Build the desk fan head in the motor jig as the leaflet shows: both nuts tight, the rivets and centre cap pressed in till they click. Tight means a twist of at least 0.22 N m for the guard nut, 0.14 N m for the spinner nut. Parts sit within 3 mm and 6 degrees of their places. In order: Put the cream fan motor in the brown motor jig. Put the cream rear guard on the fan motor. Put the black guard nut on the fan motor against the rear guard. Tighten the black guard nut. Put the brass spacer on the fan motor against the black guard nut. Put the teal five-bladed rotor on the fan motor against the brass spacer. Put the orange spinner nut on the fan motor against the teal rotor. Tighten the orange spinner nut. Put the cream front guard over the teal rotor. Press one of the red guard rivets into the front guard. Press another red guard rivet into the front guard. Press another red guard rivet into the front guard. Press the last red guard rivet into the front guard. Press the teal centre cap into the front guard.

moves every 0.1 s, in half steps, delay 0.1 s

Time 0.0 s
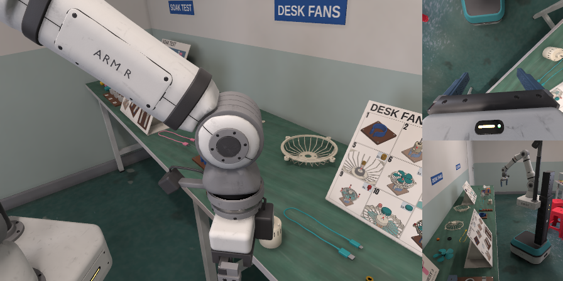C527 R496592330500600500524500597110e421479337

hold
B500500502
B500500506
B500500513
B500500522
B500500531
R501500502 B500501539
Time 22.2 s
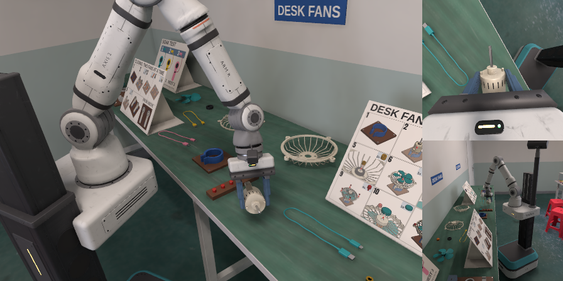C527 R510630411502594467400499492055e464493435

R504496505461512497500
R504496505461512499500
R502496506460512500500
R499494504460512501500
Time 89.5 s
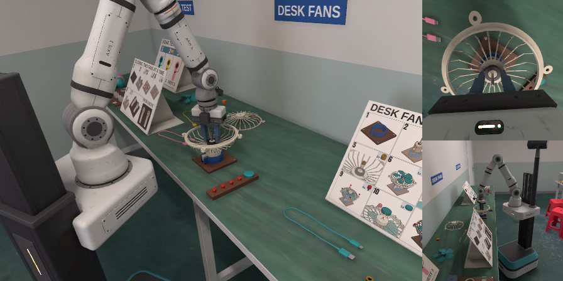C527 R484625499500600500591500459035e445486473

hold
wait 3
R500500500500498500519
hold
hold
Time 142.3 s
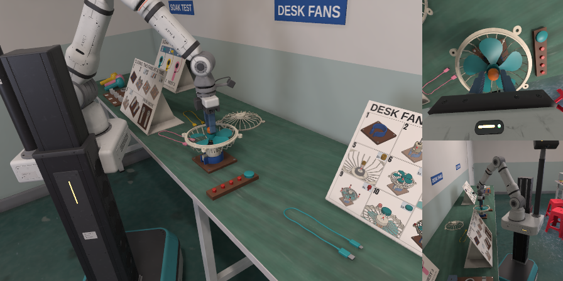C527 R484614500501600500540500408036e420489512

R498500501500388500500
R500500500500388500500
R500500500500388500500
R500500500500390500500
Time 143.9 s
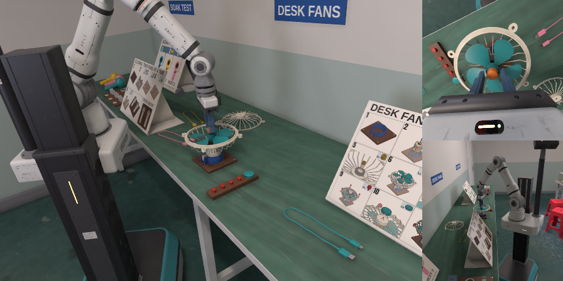C527 R483614499499600500465500594036e420489512

R500498500499390498500
R500498500499390498500
R499500498500390500500
R499500498500396500500
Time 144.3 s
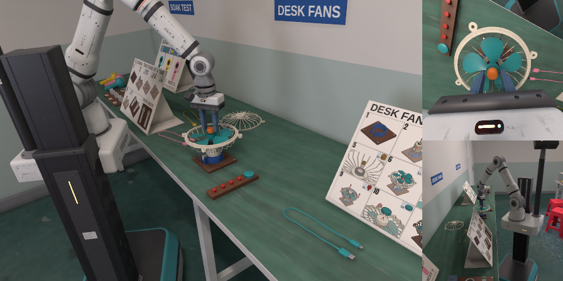C527 R483614499500600500410500543036e419488512

R500500500500430500500
hold
hold
R500500500500500500484
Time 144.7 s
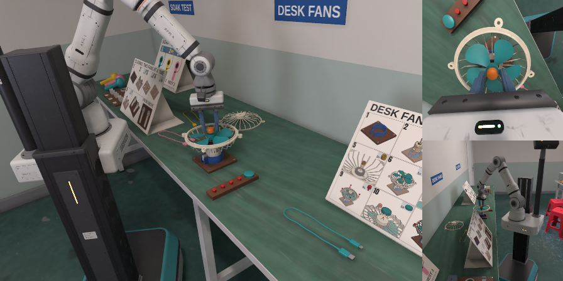C527 R483614499500600500400500504036e420488512

hold
hold
hold
hold
hold
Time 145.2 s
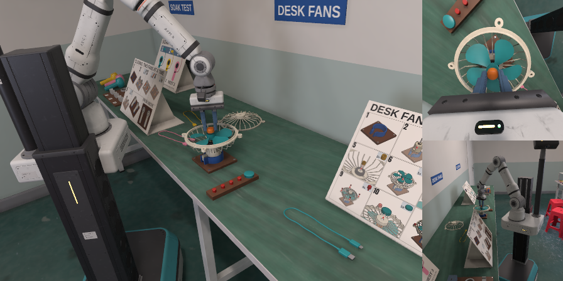C527 R483614499500600500400500504025e420488512

R500498500500500500492
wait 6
R498496501500544500500
R498496501500586500500
R498498501500610500500
R498498501500610500500
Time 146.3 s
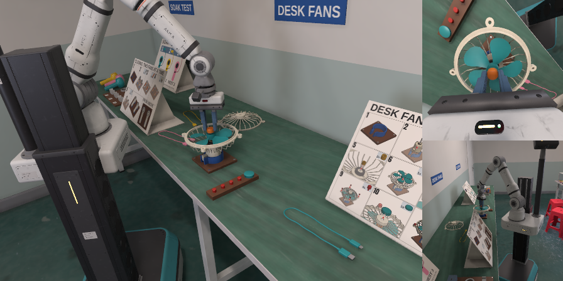C527 R483614499500600500405500531025e419488512

R499498503500612500500
R499498503500612500500
R499498503501612502500
R499498503503612501500
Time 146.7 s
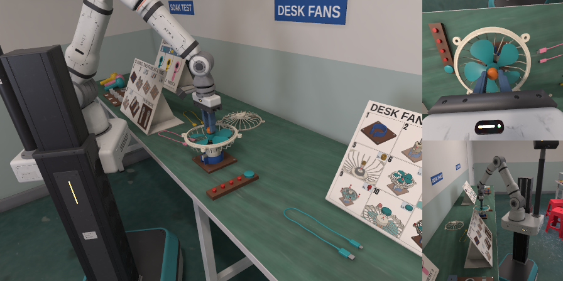C527 R483614499500600499454501589025e419488512

R501498502503612501500
R501498502500612500500
R501498502500612500500
R499498503500612500500
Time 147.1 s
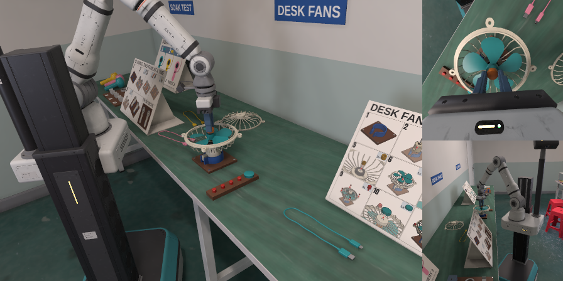C527 R483614500500600500529500596025e419488512

R499498503502612499500
R501498502502610499500
R501498502500610500500
R501498502500612500500
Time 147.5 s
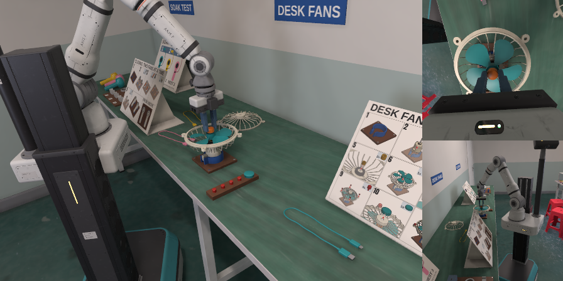C527 R483614500500600500587500549025e419488512

R500498500500612500500
R500498500502612499500
R502498499502612499500
R502498499500612500500
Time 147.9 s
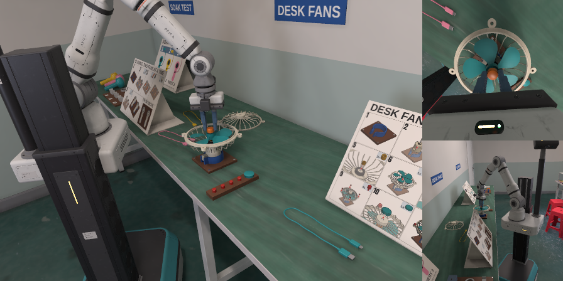C527 R484614500501600500597500474025e419488512

R502498499501612502500
R500498500501612502500
R500498500500612500500
R500496500500604500515
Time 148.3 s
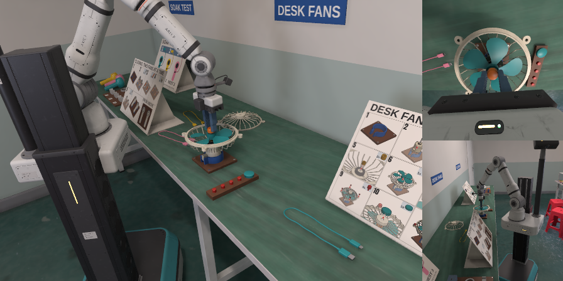C527 R484614500500600500551500414025e420489512

R501496502502568499511
hold
hold
hold
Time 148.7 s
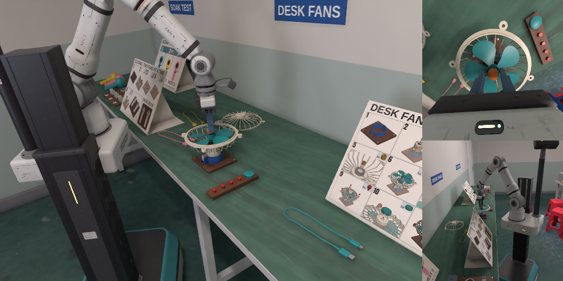C527 R484613500501600500504500400039e420488512

hold
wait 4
R500502500
hold
hold
